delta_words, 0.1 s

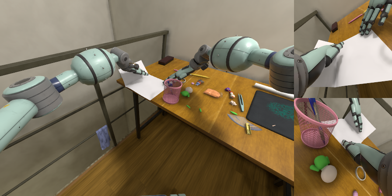R 200 381 572, 11 99 -4, -91 12 39, 29, tips 55 104 74, 27 143 97, 5 153 101, -17 145 98. L -62 369 595, -1 100 -1, -42 -1 -91, 29, tips 55 -104 74, 27 -144 97, 4 -152 102, -17 -145 98. Camera 1123, 0 63 78, 100 0 0

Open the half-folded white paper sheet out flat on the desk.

R right 1 down 3 near 1 tipnear 1 tipright 1 close 2t501500500i500500500m500495505r500499501 L left 20 near 25 tipaway 0 close 1t500500500i500500500m500500499r500500500
